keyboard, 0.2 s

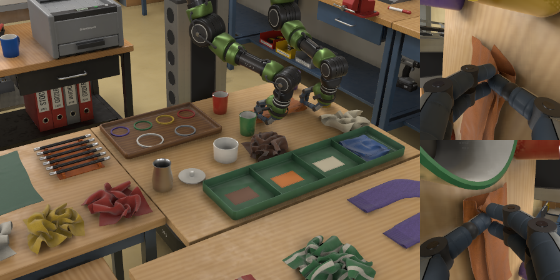R 199 963 1847, -41 60 69, -31 -80 52, 0, tips 0 -8 146, 12 4 147, -12 4 147. L 384 963 1959, -41 60 68, 41 79 -45, 0, tips 0 7 144, 12 -3 146, -12 -5 147. Base. Camera 1003, 1 50 86, 100 -1 0

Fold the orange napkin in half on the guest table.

R> d1 f3 s3 i1 j1 L> d2 f2 s3 i1 j1
